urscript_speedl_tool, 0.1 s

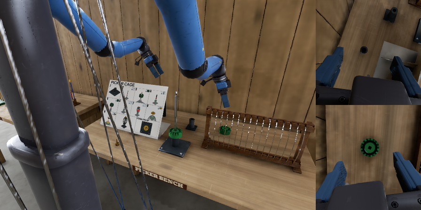R 357 366 871, 32 95 -8, -23 0 -97, 84. L 0 257 1099, 51 85 -17, -31 -1 -95, 85. Base. Camera 1309, -1 40 92, 100 3 0

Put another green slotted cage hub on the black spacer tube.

speedl(in_tool([0.000, 0.000, 0.000, 0.00, 0.00, 0.00]), a=5) # right
rq_move(27) # right
speedl(in_tool([-0.008, -0.010, 0.007, 0.00, 0.00, 0.00]), a=5) # left
rq_move(26) # left
set_base([0.000, 0.000, 0.00])
